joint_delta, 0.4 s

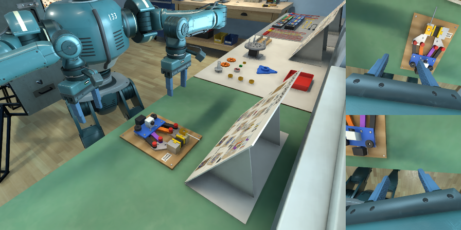R joints 85 47 -76 133 -85 100 54, 318 -151 992, 1 0 -100, 53 -85 0, 70. L joints 94 45 -87 120 -85 94 89, 378 150 991, 0 0 -100, 24 -97 0, 70. Torso joints 384. Base. Camera 873 -245 1352, -63 48 -61, 62 79 -2

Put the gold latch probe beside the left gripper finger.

done
